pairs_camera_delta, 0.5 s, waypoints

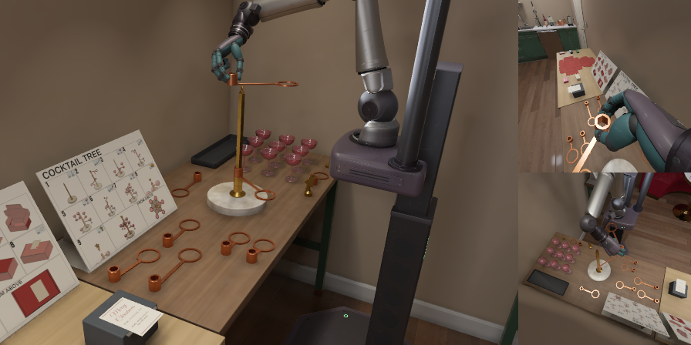R -81 -283 1333, 23 97 -13, -90 16 -41, 23, tips 15 26 124, 24 63 125, 7 64 125, -10 43 56, -22 41 51. Base. Camera 775, 6 -91 -41

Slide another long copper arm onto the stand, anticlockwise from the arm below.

position x=+15 y=-38 z=+101 rotation rx=-0.3 ry=+8.6 rz=+2.4 grip=-15 thumb thumb_x=+4 thumb_y=+31 thumb_z=-12 index index_x=-2 index_y=-13 index_z=-4 middle middle_x=-1 middle_y=-15 middle_z=-6 ring ring_x=+0 ring_y=+0 ring_z=+0 little little_x=+1 little_y=+0 little_z=+1 | base forward=+0 left=+0 turn_left=+0.0
